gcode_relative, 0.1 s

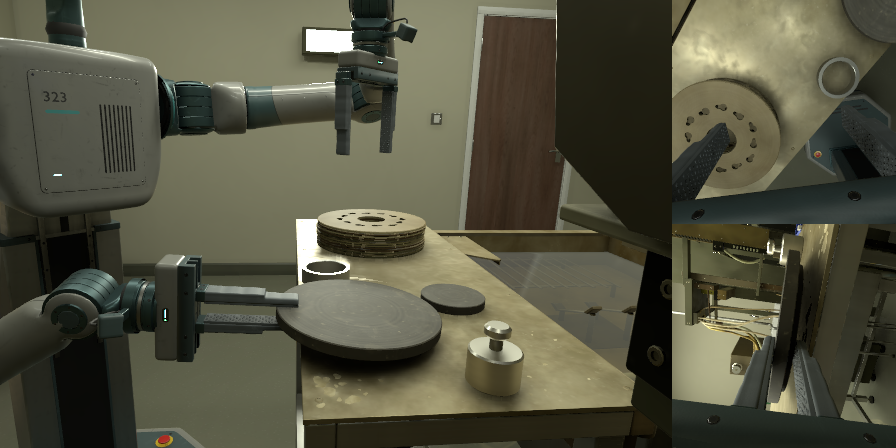R 602 35 30, 71 70 -6, -4 -4 -100, 22. L 498 341 233, 0 0 -100, 0 -100 0, 128. Camera 988 -344 272, -62 76 -22, 77 64 2

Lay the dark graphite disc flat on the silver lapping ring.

T1 G91 G1 X-0.2 Y0.3 Z6.3 A0.0 B0.0 C0.0 S0.5
